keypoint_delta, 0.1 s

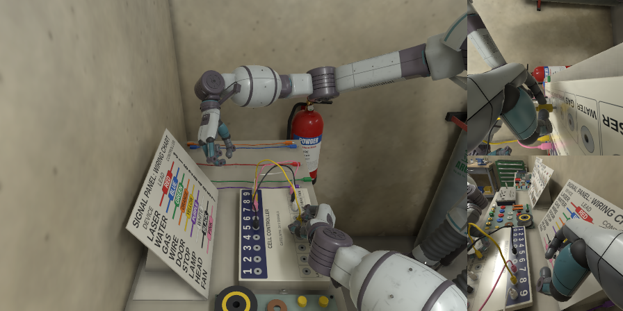R -41 585 829, 41 88 -23, -49 0 -87, 8, tips 24 38 133, 26 79 135, 9 54 93. L 164 694 678, -53 56 64, -70 14 -70, 0, tips 24 -43 133, 27 -72 136, 9 -56 79. Base. Camera 761, -2 56 83, 100 3 0

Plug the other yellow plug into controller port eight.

R500500500502501504498501496t500500500i500500500m500500500 L500504500499500500499500500t502490496i501510495m500500500 B500500500
